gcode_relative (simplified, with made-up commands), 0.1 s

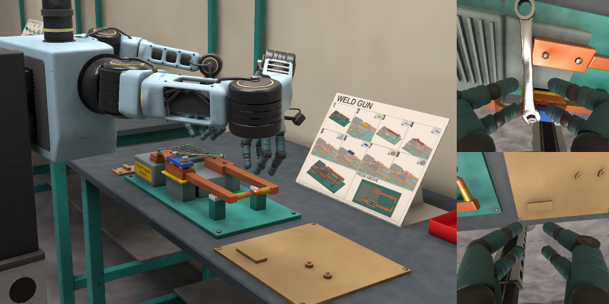R 374 -289 197, -17 4 -98, -20 -98 0, 25, tips 19 -21 131, 19 21 132, -19 20 131, -19 -20 131. L 534 139 136, -15 -1 -99, 5 -100 0, 30, tips 19 23 109, 19 -23 109, -19 -23 109, -19 23 109. Base. Camera -527 -1288 611, 61 75 -27, 78 -63 1

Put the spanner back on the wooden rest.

T2 G91 G1 X-0.3 Y1.2 Z-5.9 A-0.8 B0.6 C0.5 S29.7
